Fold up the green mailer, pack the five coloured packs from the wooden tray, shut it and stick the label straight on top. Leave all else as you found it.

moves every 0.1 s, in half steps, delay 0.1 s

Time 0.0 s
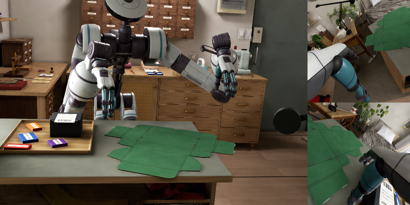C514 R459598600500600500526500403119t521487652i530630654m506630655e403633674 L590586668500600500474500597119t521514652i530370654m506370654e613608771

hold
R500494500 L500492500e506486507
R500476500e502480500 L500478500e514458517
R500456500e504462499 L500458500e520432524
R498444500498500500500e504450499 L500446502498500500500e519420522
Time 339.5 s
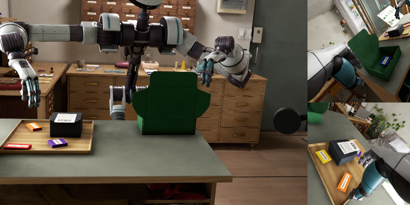C514 R378594603500600500562500422096t521499653i530616655m506616655e321535728 L568575658485594469540534585030t521467653i530417655m506416654e638587784

hold
hold
R507516503
R513534503
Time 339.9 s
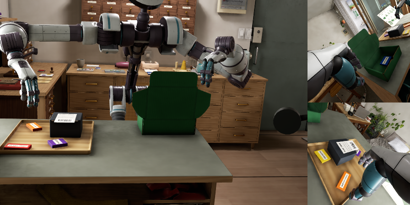C514 R378595603500600500562500422096t521499653i530616655m506616655e321535728 L568575658485594469540534585030t521467653i530417655m506416654e638587784

R519556504
R522566506
R522576508
R518574506
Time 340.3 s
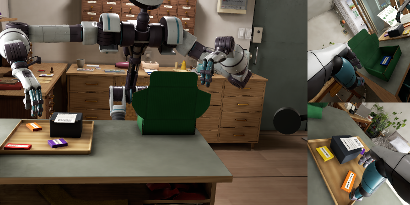C514 R383608605500600500563501422096t521499653i530616655m506616655e322538726 L568575658485594469540534585030t521467653i530417655m506416654e638587784

R509566504
R502556502
R498542500
R498530500e501498496
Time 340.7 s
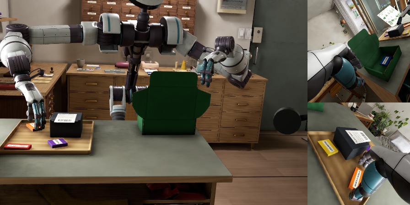C514 R384620605500600501562500422096t521499653i530616655m506616655e323540725 L568575658485594469540534585030t521467653i530417655m506416654e638587784

hold
hold
R500506500
hold
R500506500t500502500i500498500m500498500
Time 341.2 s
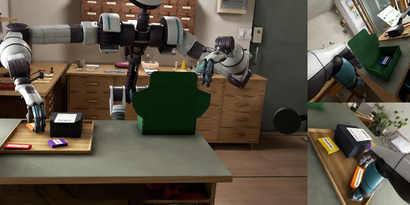C514 R384621605500600499562499422095t521500653i530615655m506616654e323539725 L569575659485594469540534585030t521467653i530417655m506416654e638587784

Rt500505500i500495500m500495500
Ri500495500
Rt500505500i500495500m500494500
Rt500506500i500495500m500495501
R500506500i500494500m500494501
Rt500506500i500494500
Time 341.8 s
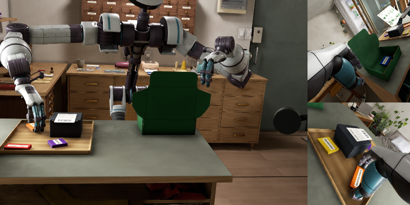C514 R384621605500600499562500422084t521505653i530608654m506612654e323539725 L569575659485594469540534585030t521467653i530417655m506416654e638587784

Rt500505500i500495500m500495500
Rt500506500i500495500m500495500
Rt500501500i500499500m500495500
Rm500495500
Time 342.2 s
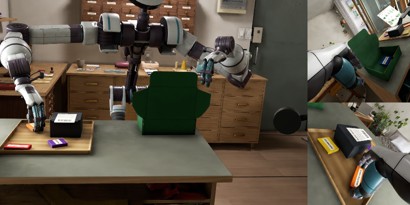C514 R384621605500600500562500422079t521507653i530605654m506607654e323539725 L569575659485594469540534585030t521467653i530417655m506416654e638587784

Rm500495500
Rm500495500
R498504500m500495500
R500490500
R500474502t500504500i500498500m500500501
R500452502t501511500i500494500m500499500
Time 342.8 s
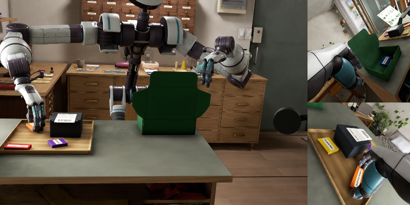C514 R384619605500600500563500422078t521506653i530605654m506604654e323539725 L568576658485594469540534585030t521467653i530417655m506416654e638587784

R498440502t501516500i500491500m500498500
R498446500t501516500i500490500m500495499
R500462498t500516500i500489500m500494499
R500484498
